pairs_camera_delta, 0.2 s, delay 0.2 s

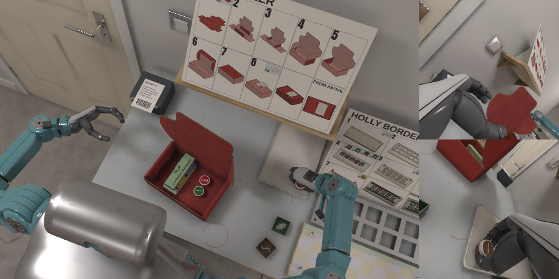R 301 147 1454, 7 32 95, -72 -64 27, 27, tips 15 27 124, 22 69 125, 4 67 125. L -297 -35 1359, 87 46 -18, -49 80 -34, 60, tips 15 -10 124, 21 -84 125, 4 -84 125. Base. Camera 2281, 0 -39 -92

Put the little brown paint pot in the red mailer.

R: position x=-21 y=-1 z=-47 rotation rx=+0.0 ry=-0.3 rz=-0.9 grip=-14 thumb thumb_x=+1 thumb_y=+15 thumb_z=-4 index index_x=-1 index_y=-9 index_z=-3 middle middle_x=+0 middle_y=-4 middle_z=-1 | L: position x=+0 y=+0 z=+0 grip=+1 thumb thumb_x=+0 thumb_y=+0 thumb_z=+0 index index_x=+0 index_y=-1 index_z=+0 middle middle_x=+0 middle_y=+0 middle_z=+0 | base forward=+0 left=+0 turn_left=+0.0
